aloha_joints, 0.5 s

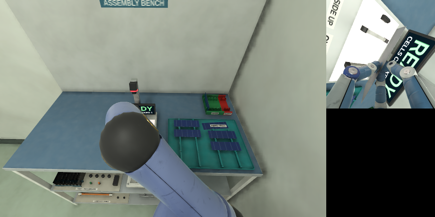R joints -72 37 -42 110 40 11 4, 541 302 116, 57 12 -82, 82 -2 57, 0, tips 0 -8 147, 6 3 147, -7 4 146. Torso joints 571. Base. Head 0 46. Camera 20 151 737, 70 0 -72, 0 -100 0
[-1.251, 0.645, -0.737, 1.926, 0.700, 0.187, 0.067, 0.00, 0.000, -0.008, 0.147, 0.006, 0.003, 0.147, -0.007, 0.004, 0.146, 0.571, 0.000, 0.000, 0.000, 0.000, 0.798]

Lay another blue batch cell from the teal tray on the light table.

[-1.114, 0.670, -0.609, 1.889, 0.733, 0.168, 0.020, 0.00, 0.000, -0.001, 0.143, 0.001, -0.003, 0.142, -0.001, 0.000, 0.143, 0.571, 0.000, 0.000, 0.000, -0.001, 0.798]
